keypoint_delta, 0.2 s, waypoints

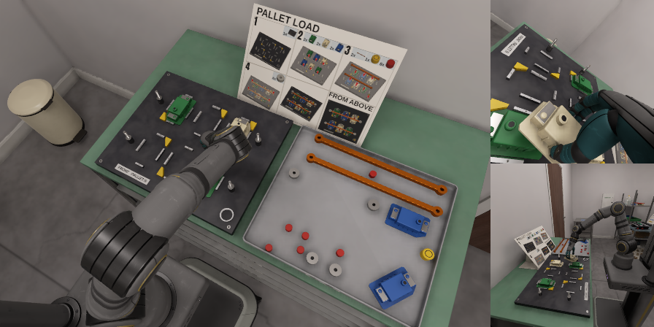R -134 761 403, 0 100 0, -58 1 82, 41, tips 13 12 105, 20 65 105, 5 65 106. Base. Camera 869, -6 90 44, 100 7 0

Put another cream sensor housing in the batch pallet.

R429515512501500522499500480t501517497i499491499m500490498 B500500500
